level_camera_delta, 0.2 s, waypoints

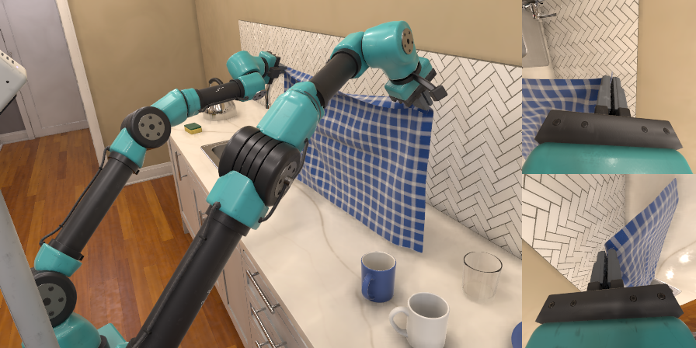R 344 295 973, 52 77 37, -70 63 -33, 3. L 42 296 1508, 65 20 74, 39 -92 -9, 2. Camera 1639, -4 42 91, 100 9 0

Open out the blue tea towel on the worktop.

R499501500500500500503 L500499500500500500498
